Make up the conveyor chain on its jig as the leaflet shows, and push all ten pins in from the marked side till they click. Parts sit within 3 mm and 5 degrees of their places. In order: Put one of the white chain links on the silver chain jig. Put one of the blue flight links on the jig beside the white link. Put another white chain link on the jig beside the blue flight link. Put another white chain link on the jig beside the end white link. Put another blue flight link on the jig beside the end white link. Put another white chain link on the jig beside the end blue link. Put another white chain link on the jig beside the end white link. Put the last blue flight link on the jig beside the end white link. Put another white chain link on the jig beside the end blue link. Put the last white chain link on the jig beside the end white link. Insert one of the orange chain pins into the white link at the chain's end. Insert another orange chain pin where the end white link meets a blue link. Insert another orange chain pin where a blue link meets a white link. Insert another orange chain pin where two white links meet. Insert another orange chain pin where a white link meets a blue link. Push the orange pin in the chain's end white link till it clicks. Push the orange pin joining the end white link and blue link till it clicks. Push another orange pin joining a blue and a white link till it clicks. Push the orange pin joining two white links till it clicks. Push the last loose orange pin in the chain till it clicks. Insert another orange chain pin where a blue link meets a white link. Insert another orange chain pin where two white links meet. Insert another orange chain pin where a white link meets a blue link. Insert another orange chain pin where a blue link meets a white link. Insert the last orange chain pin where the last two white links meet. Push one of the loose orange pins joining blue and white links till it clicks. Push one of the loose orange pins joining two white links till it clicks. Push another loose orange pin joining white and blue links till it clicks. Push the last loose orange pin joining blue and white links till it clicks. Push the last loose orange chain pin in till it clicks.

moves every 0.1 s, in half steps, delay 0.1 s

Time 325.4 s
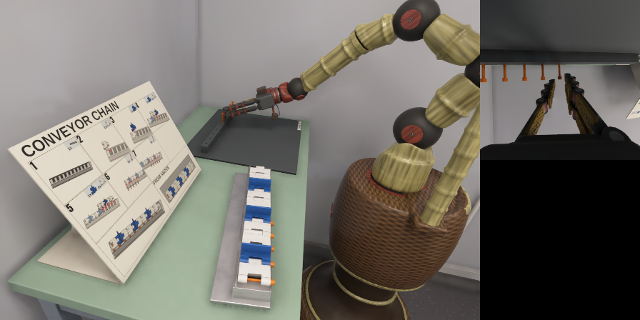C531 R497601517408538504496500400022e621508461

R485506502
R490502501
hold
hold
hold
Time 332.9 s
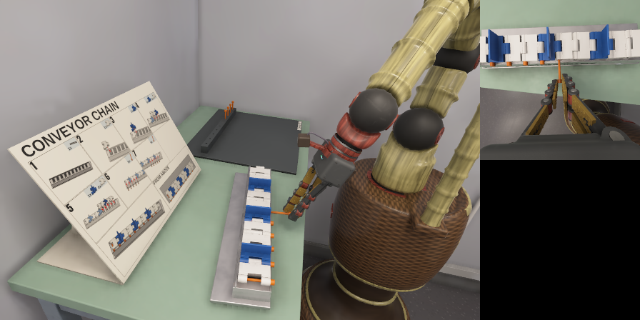C531 R540608377462593503509500600008e630487435

R492498502
R492498502
R491498504
R491496504
R492496502
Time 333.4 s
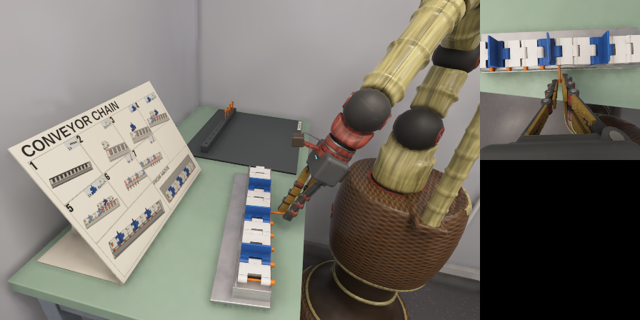C531 R537608377462593504509500600008e629488433

R492496502
R492496502
R492496502
R492496502
R493496503
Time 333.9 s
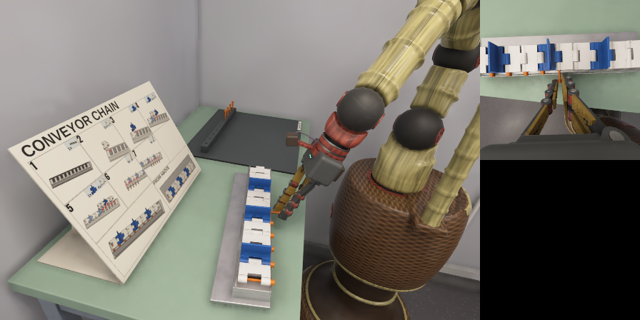C531 R534608378463593504509500600008e627488432

R493496503500500500514
hold
hold
hold
hold
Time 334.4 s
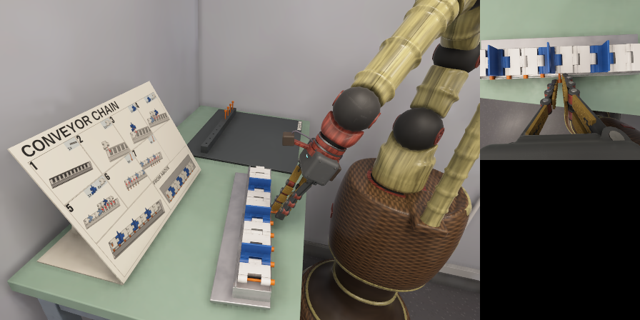C531 R533608378463593504509500600013e626488432

hold
hold
hold
R506490501
R509480501
R515464502
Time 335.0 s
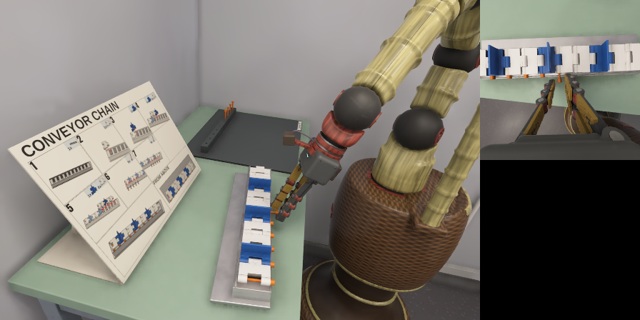C531 R533607378463593504509500600022e626488432

R517454506498504499500
R514456520493512496500
R505466538489522491500
R494472561483536485500e509494520
R486478582476550481500e506496517
